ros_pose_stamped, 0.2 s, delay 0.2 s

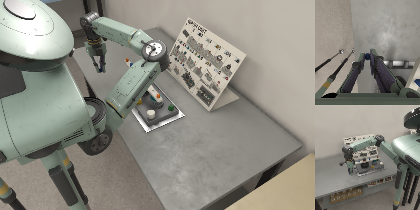R 413 450 107, 0 1 -100, 100 0 0, 14. Base. Camera 156 -573 824, 36 63 -69, 87 -50 0
pose: {position: {x: 0.4133, y: 0.4502, z: 0.1070}, orientation: {x: -0.708, y: -0.707, z: -0.007, w: 0.004}}
gripper: {position: 0.0137}
base: {forward: 0.0000, left: 0.0000, turn_left: 0.000}

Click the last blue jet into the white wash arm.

pose: {position: {x: 0.4288, y: 0.3555, z: 0.1313}, orientation: {x: -0.708, y: -0.706, z: 0.000, w: 0.002}}
gripper: {position: 0.0088}
base: {forward: -0.0001, left: 0.0000, turn_left: 0.000}
